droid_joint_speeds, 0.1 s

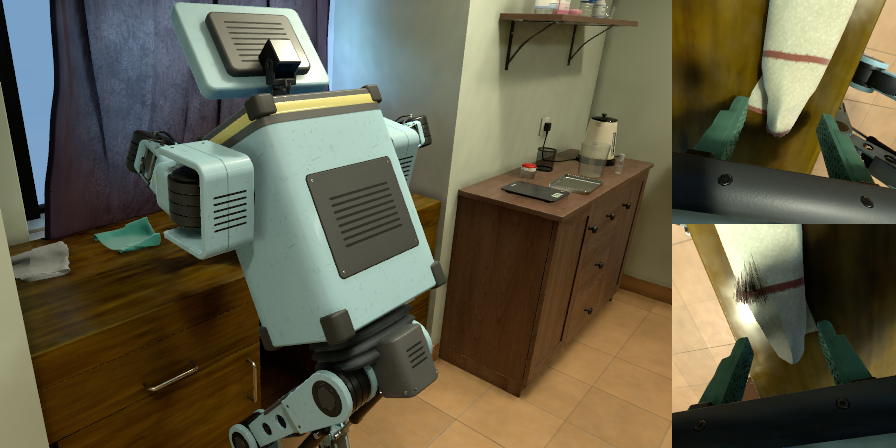R joints 130 76 -119 129 82 -76 -38, 363 -355 801, -6 -1 -100, 100 1 -6, 60. L joints 122 -10 -108 91 96 -71 9, 363 -123 797, -6 0 -100, -100 0 6, 64. Torso joints 366. Base. Camera -731 745 1399, 63 -69 -36, -73 -69 4

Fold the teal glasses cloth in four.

[0.11, 0.18, 0.13, 0.12, 0.04, -0.09, -0.06, 0.45, 0.18, -0.06, 0.11, 0.08, 0.01, -0.15, 0.14, 0.19, 0.000, 0.000, 0.000, 0.00]
